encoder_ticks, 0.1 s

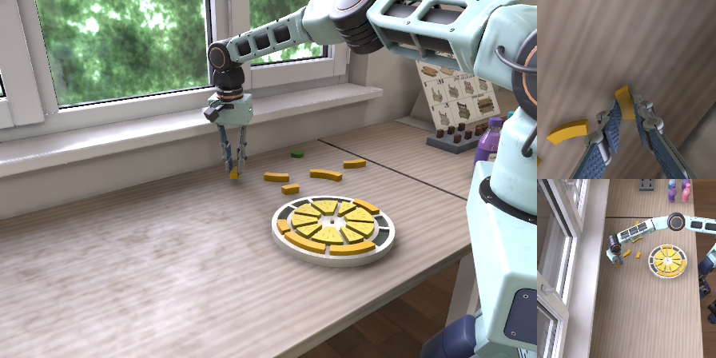R joints -132 -82 -133 40 -55 69 -113, 609 -404 51, 1 -9 -100, 99 12 0, 19. Torso joints 358. Base. Camera 192 501 466, 31 -85 -42, -94 -34 0
541,1117,536,2499,1422,2834,763,19,358,0,0,2048

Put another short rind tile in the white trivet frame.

587,1185,536,2627,1423,2815,851,13,357,0,0,2048
